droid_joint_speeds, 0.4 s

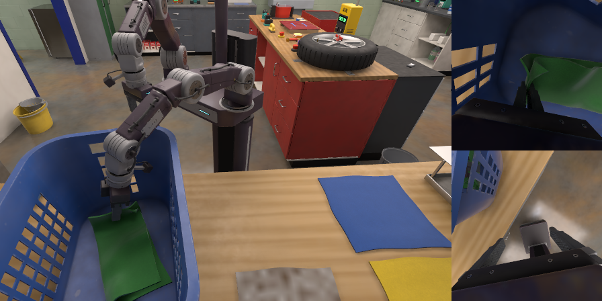R joints -34 29 83 0 67 34, 405 45 1108, 0 0 -100, 0 -100 0, 110. L joints 4 70 46 13 50 145, 652 183 944, 27 -15 -95, 42 91 -3, 6. Torso joints 737. Camera 779 731 1570, -60 -50 -63, -65 76 1

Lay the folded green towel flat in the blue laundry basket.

[0.00, 0.00, 0.00, 0.00, 0.00, 0.00, 0.00, -0.01, 0.00, 0.00, -0.01, 0.00, 0.01, 0.95, 0.000]
